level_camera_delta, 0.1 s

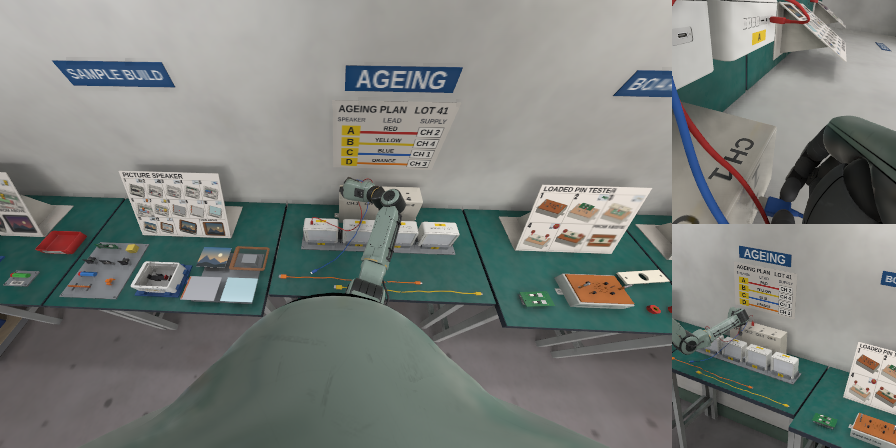R 75 696 696, 2 47 88, -100 -2 4, 3, tips 22 40 129, 24 69 131, 8 54 76, -14 52 67. Base. Camera 1676, 0 82 58, 100 0 0

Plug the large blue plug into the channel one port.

R499503500500500501498t501503499i501495498m500499503r500499502 B500500500
